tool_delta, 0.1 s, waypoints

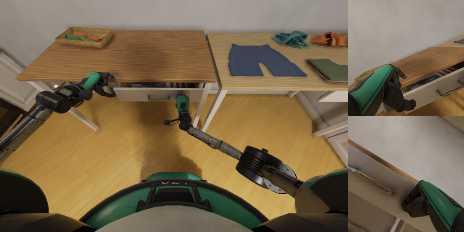R 19 572 486, -16 58 80, -1 -81 59, 0, tips 8 40 124, 18 43 123, 7 44 69, -10 41 62, -21 40 56. L -285 388 398, 34 83 44, 1 47 -88, 42, tips 15 -8 124, 15 -86 126, 6 -44 74, -10 -40 66, -22 -40 59. Base. Head 0 52. Camera 1295, 0 85 53, 100 0 0

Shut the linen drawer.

R496515523499500500500t507508498i500497499m500500500r500500499l500500499 L500500500500500500501t500500500i500500500m500500500r500500499l501500500 B500499500 E505497
